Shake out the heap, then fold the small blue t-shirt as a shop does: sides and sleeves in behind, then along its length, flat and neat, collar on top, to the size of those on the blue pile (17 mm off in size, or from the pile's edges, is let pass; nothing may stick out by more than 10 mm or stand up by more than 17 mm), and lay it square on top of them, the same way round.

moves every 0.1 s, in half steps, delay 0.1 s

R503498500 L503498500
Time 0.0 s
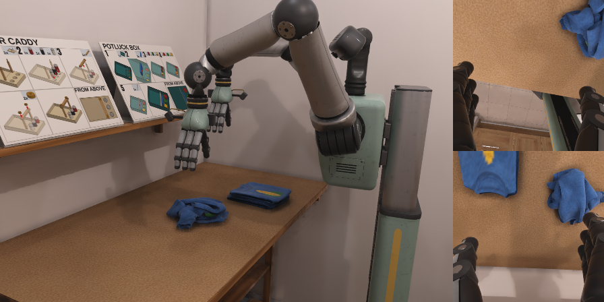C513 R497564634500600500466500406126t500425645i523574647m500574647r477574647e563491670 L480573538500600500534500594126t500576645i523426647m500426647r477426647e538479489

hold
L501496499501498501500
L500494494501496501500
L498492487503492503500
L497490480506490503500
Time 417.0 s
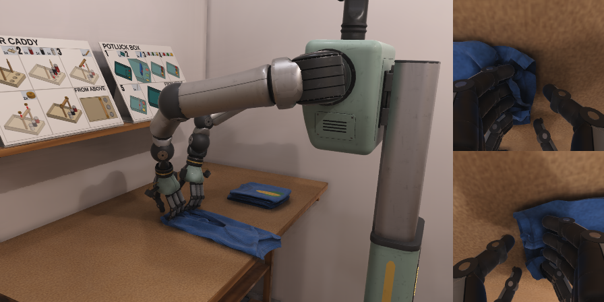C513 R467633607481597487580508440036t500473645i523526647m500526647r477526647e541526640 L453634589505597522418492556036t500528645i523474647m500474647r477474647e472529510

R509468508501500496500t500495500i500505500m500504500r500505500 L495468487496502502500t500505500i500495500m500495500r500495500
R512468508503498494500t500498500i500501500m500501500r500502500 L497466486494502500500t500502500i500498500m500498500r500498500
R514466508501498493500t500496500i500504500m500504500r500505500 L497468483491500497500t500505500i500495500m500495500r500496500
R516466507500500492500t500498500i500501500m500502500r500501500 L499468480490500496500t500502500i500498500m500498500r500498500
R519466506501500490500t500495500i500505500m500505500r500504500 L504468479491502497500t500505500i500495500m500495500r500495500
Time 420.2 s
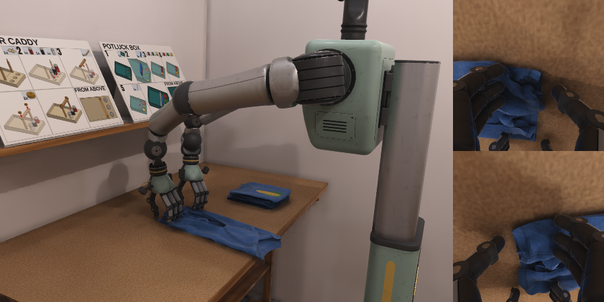C513 R471634611500599486582492443059t500462645i523539647m500538647r477538646e535526632 L451635583512599503419508559056t500537645i523463647m500463647r477463647e478529524

Rt500498500i500499500m500499500r500501500 Li500499500
Rt500498500m500500501
Rm500501500r500501500 L504498496
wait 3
R503500500
R503502500 L504500498
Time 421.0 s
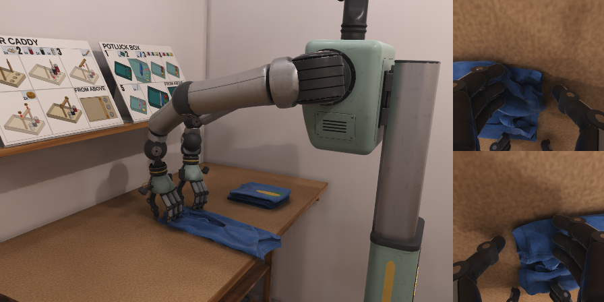C513 R471634611500599486582492443059t500461645i523538647m500538647r477538646e535526632 L451635583512599503419508559059t500539645i523462647m500462647r477462647e478529523

R504502498 L504502498
R503504497 L504504496
R501504499 L504504496
R501504499 L503504497
R503502497 L503504497
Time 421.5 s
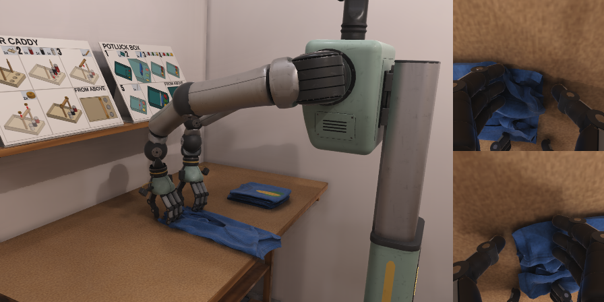C513 R471636611500599486582492443059t500461645i523538647m500538647r477538646e535527631 L451636583512599503419508559059t500539645i523462647m500462647r477462647e479530524

R503504497 L503504497
R503504497 L503502497
R503496500 L503496497t500501500
hold
R501496499
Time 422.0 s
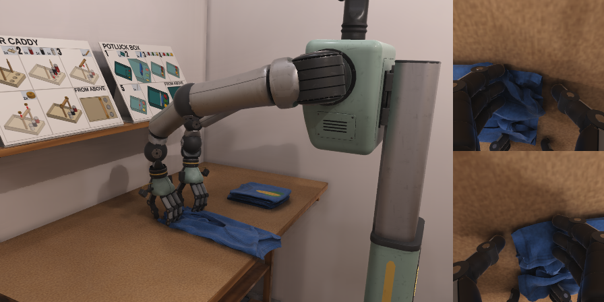C513 R471636611500599486582492443060t500461645i523538647m500538647r477538646e535527631 L451637583512599504419507559059t500539645i523462647m500462647r477462647e479531524

hold
hold
hold
Rm500499500r500499500 L504500496m500501500
R503502497 L504502496
R504504496t500501500 L504502496t500499500i500501500r500501500
